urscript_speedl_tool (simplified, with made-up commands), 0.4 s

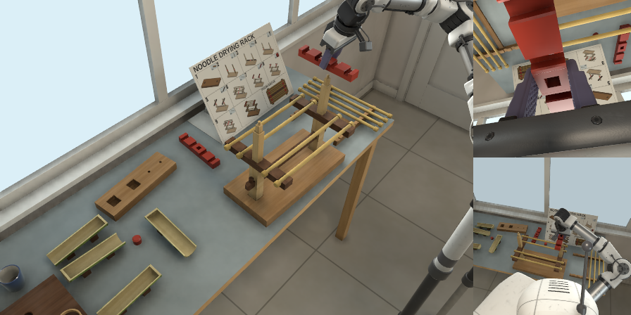R 265 705 1062, -19 97 18, -71 0 -71, 33. Base. Camera 1100, 0 72 69, 100 0 0

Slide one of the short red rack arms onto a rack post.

speedl(in_tool([0.018, -0.021, 0.047, 0.00, 0.00, 0.00]), a=5)
rq_move(255)
set_base([0.000, 0.000, 0.000])
